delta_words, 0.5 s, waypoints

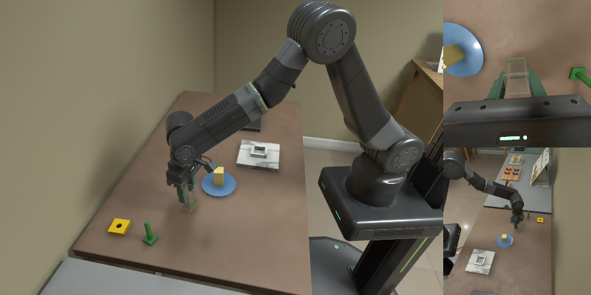R -93 601 568, 0 100 0, -43 0 -90, 38. Camera 663, 1 60 80, 100 -1 0

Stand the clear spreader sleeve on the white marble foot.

R right 9 up 85 away 10 ccw 1 close 6
